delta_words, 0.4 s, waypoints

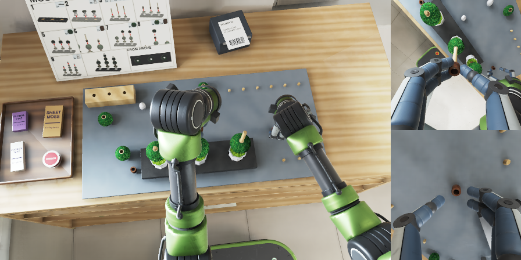R 250 1024 372, 0 100 0, -20 0 -98, 36, tips 0 -27 146, 12 26 147, -12 26 147. L 6 771 276, -2 100 -1, 63 2 78, 9, tips 0 14 145, 12 -12 146, -12 -13 146. Camera 1082, -1 94 33, 100 1 0

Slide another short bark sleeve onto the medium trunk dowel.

R right 0 open 1t500500500i500500500m500500500 L down 7 close 9t500493497i500507497m500506498
